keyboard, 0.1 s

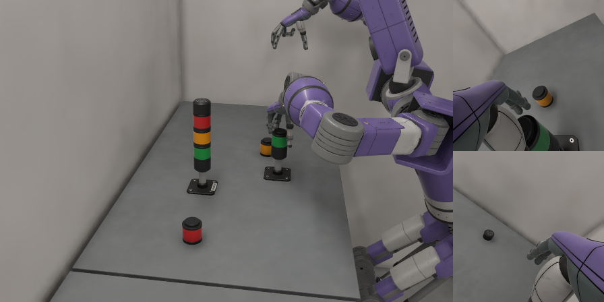R 238 398 1732, 0 100 0, -99 0 14, 96, tips 15 -9 124, 24 102 125, 6 103 125, -10 40 66. L 176 585 1335, 0 100 1, 38 1 -93, 92, tips 15 6 125, 24 -100 126, 6 -101 125, -10 -40 66. Base. Camera 718, 1 43 90, 100 -1 0

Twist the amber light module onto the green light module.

R> a2 f2 s6 q1 x4 middle 0 -1 0 L> r8
